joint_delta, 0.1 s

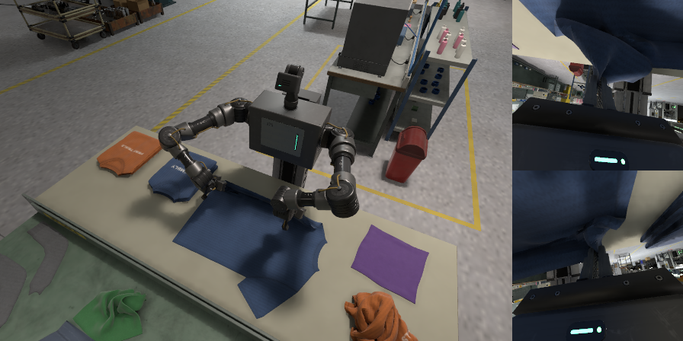R joints 88 34 -122 113 -72 32 -16, 273 -267 874, -73 0 -68, 0 -100 0, 6. L joints 98 18 -117 114 -72 44 -11, 296 183 955, -73 14 -67, -19 -98 1, 5. Torso joints 752. Base. Camera 1097 334 2016, -63 -30 -72, -45 89 2

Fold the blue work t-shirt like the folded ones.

R500488492466492520472502 L524448424427514530407502 B500500500
